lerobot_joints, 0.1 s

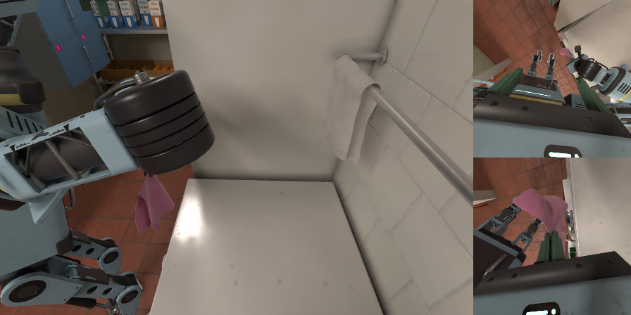R joints -39 131 54 140 106 -63 34, 282 -187 177, -11 11 -99, 70 -70 -15, 2. L joints 158 0 -86 64 -42 112 -103, 322 -46 561, 0 -1 -100, 1 -100 1, 110. Torso joints 481. Camera 141 -718 633, 51 57 -64, 74 -68 -1
{"right_j1.pos": -38.6, "right_j2.pos": 130.6, "right_j3.pos": 53.6, "right_j4.pos": 140.5, "right_j5.pos": 106.3, "right_j6.pos": -63.0, "right_j7.pos": 34.1, "right_grip.pos": 2, "left_j1.pos": 157.7, "left_j2.pos": -0.3, "left_j3.pos": -85.9, "left_j4.pos": 64.5, "left_j5.pos": -41.8, "left_j6.pos": 111.5, "left_j7.pos": -102.9, "left_grip.pos": 100, "t1.pos": 480.6}

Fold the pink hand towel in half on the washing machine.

{"right_j1.pos": -41.1, "right_j2.pos": 130.2, "right_j3.pos": 51.8, "right_j4.pos": 140.2, "right_j5.pos": 104.1, "right_j6.pos": -60.7, "right_j7.pos": 33.4, "right_grip.pos": 0, "left_j1.pos": 157.7, "left_j2.pos": -0.3, "left_j3.pos": -85.9, "left_j4.pos": 64.5, "left_j5.pos": -41.8, "left_j6.pos": 111.5, "left_j7.pos": -102.9, "left_grip.pos": 100, "t1.pos": 480.6}
